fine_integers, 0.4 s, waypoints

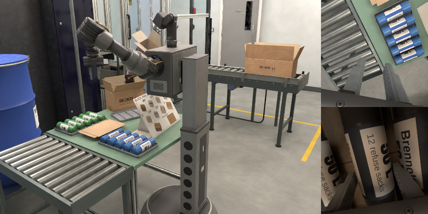R 679 -373 37, 9 -5 -99, -44 -90 0, 59. L 361 366 462, 0 0 -100, -70 -71 0, 30. Base. Camera -799 1568 826, 49 -81 -32, -86 -51 -2
67894,-37256,3730,30324,-7077,1595,5925,36080,36637,46195,29064,-11906,-11,3020,0,0,0

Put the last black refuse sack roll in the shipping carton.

67919,-36860,17828,30319,-7107,1612,6225,36075,36640,46197,29063,-11906,-11,3020,-1,0,-4
